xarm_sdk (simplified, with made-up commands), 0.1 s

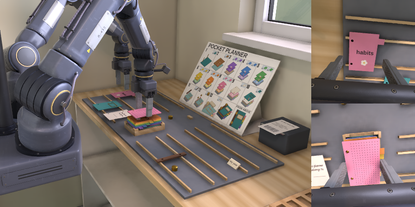R 443 2 84, 0 0 -100, 1 -100 0, 69. L 519 377 67, -1 0 -100, 1 -100 0, 83. Base. Camera -88 -1059 552, 45 82 -35, 88 -48 1
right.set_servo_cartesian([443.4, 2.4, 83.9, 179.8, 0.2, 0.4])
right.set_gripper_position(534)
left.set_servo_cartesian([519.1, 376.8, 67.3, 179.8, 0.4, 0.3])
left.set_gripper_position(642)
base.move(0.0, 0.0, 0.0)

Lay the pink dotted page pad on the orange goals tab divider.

right.set_servo_cartesian([443.0, 2.7, 78.1, 179.9, 0.2, 0.3])
right.set_gripper_position(472)
left.set_gripper_position(646)
base.move(0.0, -0.1, 0.0)
